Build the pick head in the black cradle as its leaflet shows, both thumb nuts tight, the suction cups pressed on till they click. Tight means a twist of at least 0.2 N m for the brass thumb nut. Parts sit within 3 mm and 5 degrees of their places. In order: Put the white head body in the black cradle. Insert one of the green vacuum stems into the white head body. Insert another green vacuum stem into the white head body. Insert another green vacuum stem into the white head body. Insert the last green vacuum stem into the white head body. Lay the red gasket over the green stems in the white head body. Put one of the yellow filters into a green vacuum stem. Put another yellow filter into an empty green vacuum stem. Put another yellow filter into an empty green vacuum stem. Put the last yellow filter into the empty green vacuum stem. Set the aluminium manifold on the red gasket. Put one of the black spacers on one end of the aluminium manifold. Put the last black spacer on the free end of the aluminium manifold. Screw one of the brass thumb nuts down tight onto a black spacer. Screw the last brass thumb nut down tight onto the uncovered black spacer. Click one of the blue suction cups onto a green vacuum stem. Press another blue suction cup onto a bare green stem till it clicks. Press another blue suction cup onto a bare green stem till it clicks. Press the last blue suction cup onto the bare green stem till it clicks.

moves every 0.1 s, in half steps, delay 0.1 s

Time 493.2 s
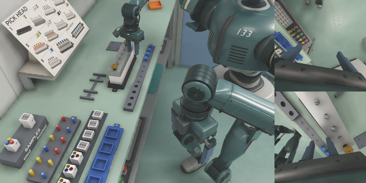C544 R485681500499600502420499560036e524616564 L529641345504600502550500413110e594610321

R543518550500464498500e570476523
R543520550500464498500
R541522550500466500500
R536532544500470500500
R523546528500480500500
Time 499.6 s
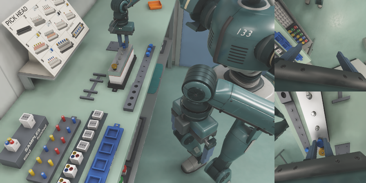C544 R474679512499600502402499522020e526615565 L529641345504600502550500413110e594610321

R500498502
R500494500
hold
hold
R500498500
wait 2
R500500500
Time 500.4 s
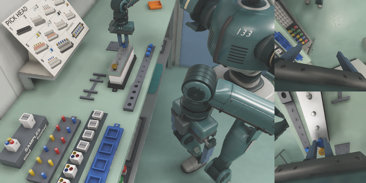C544 R473679512499600502402499522020e526615565 L529641345504600502550500413110e594610321

R500502500500500500514
R500504500
hold
hold
R500496500
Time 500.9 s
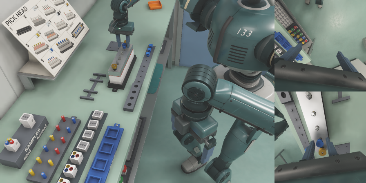C544 R473679512499600502402499522034e526615565 L529641345504600502550500413110e594610321

R502474502
R510456505500500500503
R536468520
R563492534
R578516540
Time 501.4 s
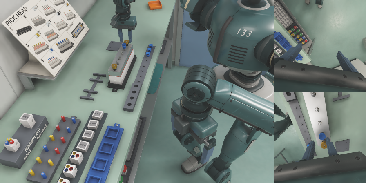C544 R477673513499600502402499522034e530613566 L529641345504600502550500413110e594610321

R584532540498502500500e599474520
R589538539
R585538536
R564548528
R534556517
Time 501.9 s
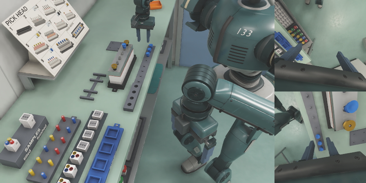C544 R500682525499600501403499523037e555605570 L529641345504600502550500413110e594610321

R515562510
R506562505e482508502
R502554502
R502540502
R502522502
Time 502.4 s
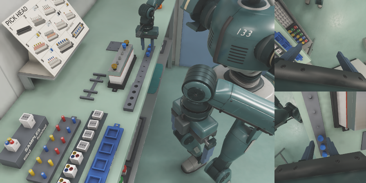C544 R504697526499600501403499523037e555605570 L529641345504600502550500413110e594610321

hold
R500500500
hold
R500502500
R498516500
R498530502
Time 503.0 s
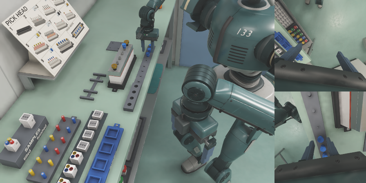C544 R504699527499600501403499523037e553605570 L529641345504600502550500413110e594610321

R498534504
R498530504
R500518500
hold
R500500500
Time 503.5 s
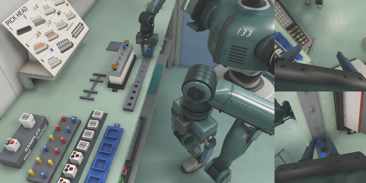C544 R503706527499600501403499523037e549606570 L529641345504600502550500413110e594610321

R500500500500500500472
hold
hold
hold
hold
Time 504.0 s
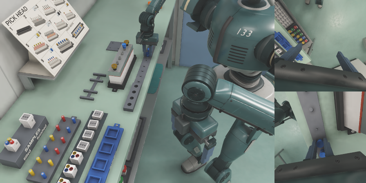C544 R503706527499600501403499523021e549606570 L529641345504600502550500413110e594610321

hold
R500494500
R500468502
R500440502e540488502
R498414496e550490503
R489400489e538496502
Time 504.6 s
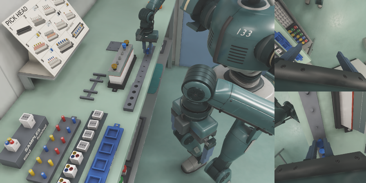C544 R503700527499600501403499523020e553605570 L529641345504600502550500413110e594610321

R463414470
R435434449
R420450440
R420458440
R422458438
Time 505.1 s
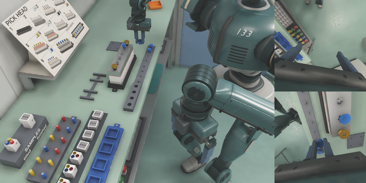C544 R492679518500600501403499523020e545608570 L529641345504600502550500413110e594610321

R422458438
R431466443
R446478455
R469494473
R483508486
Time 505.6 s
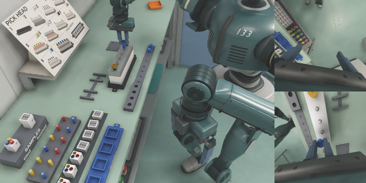C544 R473670503500600501403500523020e520617562 L528641345504600502550500413110e594610321

R492512495
R498506498
hold
hold
hold
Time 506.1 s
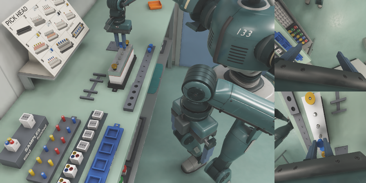C544 R471671502499600501403499523020e518618560 L529641345504600502550500413110e594610321

R498504500
R498510502
R498514502
R498512502
R498510500
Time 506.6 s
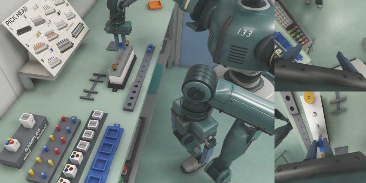C544 R471673502499600501403499523020e518618560 L529641345504600502550500413110e594610321

R500510500
R502512500
R502514500
R502512500
R500510500
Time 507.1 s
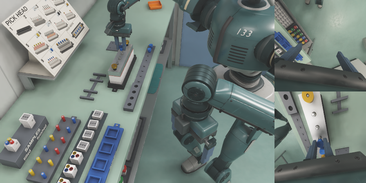C544 R471676502499600501403499523020e518618560 L529641345504600502550500413110e594610321

R500510500
R498512500
R498510500
R500508500
R500508500
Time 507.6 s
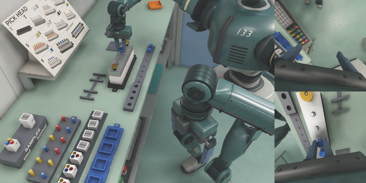C544 R471679502499600501403499523020e518618560 L529641345504600502550500413110e594610321

R500506500
R500506500
R500508500
R500500500
hold
R498500500
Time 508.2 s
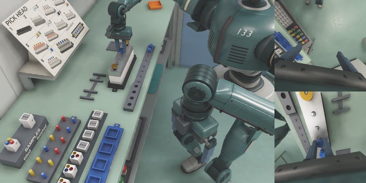C544 R471680502499600501403499523020e518618560 L529641345504600502550500413110e594610321

hold
hold
hold
R498498500
R498496502
hold
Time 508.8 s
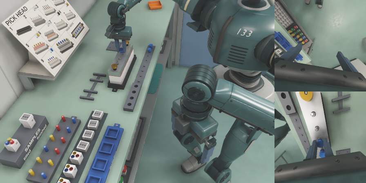C544 R471680502500600501403500523020e518618560 L529641345504600502550500413110e594610321

R498496502500500502500
hold
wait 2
R498500500
R498502500500500502514
hold
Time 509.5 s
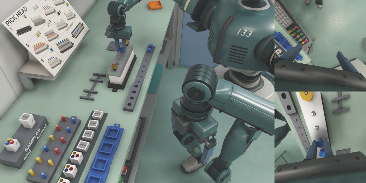C544 R471679502500600501403500523020e518618560 L529641345504600502550500413110e594610321

hold
hold
R502496500
R502474500
R507452507
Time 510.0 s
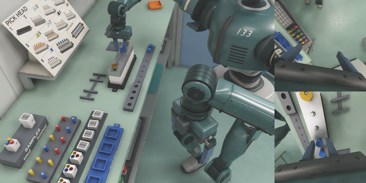C544 R471679502499600501403499523034e518618561 L529641345504600502550500413110e594610321

R533462531
R561486558500500500503
R575512572
R575524574e608458529
R573528572e607464519
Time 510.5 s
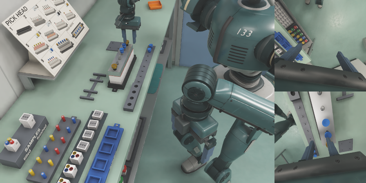C544 R481674512498600501403498523037e533610567 L529641345504600502550500413110e594610321

R573526572e608464509
R575526572e608466501
R570530569e599470494
R555540556e567484491
R536550540e537494496
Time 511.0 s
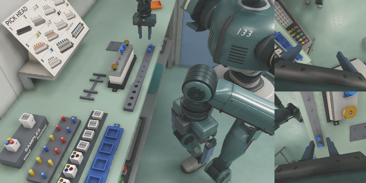C544 R502682533499600501403498523037e562601569 L529641345504600502550500413110e594610321

R520558520e504502500
R509562509e480506502
R504556500e472510503
R502542498e478510504
R502524498
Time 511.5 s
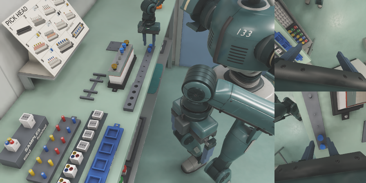C544 R506697536499600501403499523037e563601569 L529641345504600502550500413110e594610321

hold
hold
hold
R498514502502500500500
R498528504
R498532504
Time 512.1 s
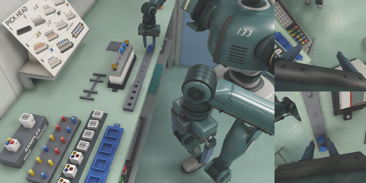C544 R506700537499600501403499523037e561602570 L529641345504600502550500413110e594610321

R500528504500500498500
R500516502
R500506500
hold
R500500500500500500472
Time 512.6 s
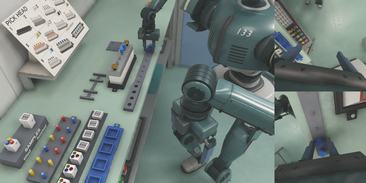C544 R506706537500600502403499523037e557604570 L529641345504600502550500413110e594610321

hold
hold
hold
hold
hold
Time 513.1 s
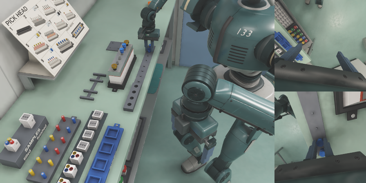C544 R506706537500600502403499523020e557604570 L529641345504600502550500413110e594610321

R500486500
R500460500e528492499
R498432500e541486496
R496410496e543480492
R484410480e519490496
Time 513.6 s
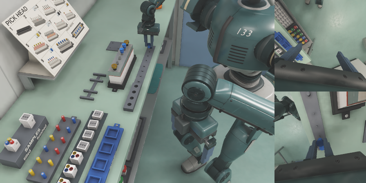C544 R506698537499600502403499523020e562602569 L529641345504600502550500413110e594610321

R466424458e478506502
R448444439e437518508
R441464428
R437474421
R440476420
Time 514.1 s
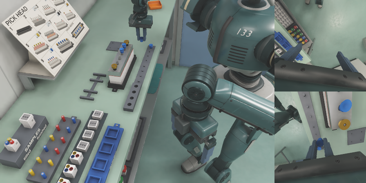C544 R495679523500600502403499523020e554603570 L529641345504600502550500413110e594610321

R439474422
R436472419
R433470421
R435470425
R442478436
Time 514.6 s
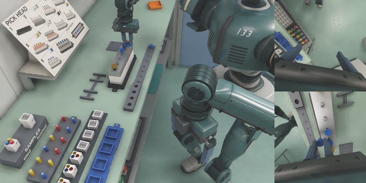C544 R480673505500600502403500523020e525614564 L529641345504600502550500413110e594610321

R455488451
R471500467
R484512482
R493514493
hold
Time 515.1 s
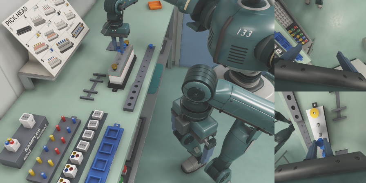C544 R469671493500600502403499523020e510622555 L529641345504600502550500413110e594610321

R500502500
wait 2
R500502500
R500506500
R500510500
R500512500
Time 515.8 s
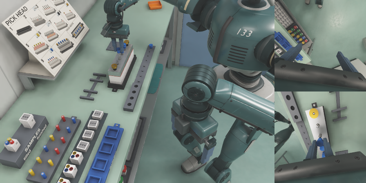C544 R469672493500600502403499523020e510622555 L529641345504600502550500413110e594610321

R498512498
R498510500
R500510500
R500510500
R500512500
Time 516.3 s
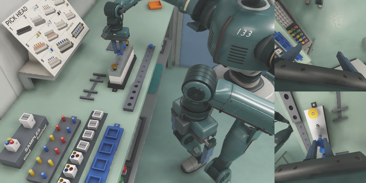C544 R469675492500600502403499523020e510622555 L529641345504600502550500413110e594610321

R500512500
R502512500
R502512502
R500500500
hold
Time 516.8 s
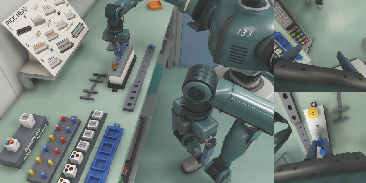C544 R469678492499600501403499523020e510622555 L529641345504600502550500413110e594610321

hold
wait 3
R500500502
R502500502
R504500500
hold
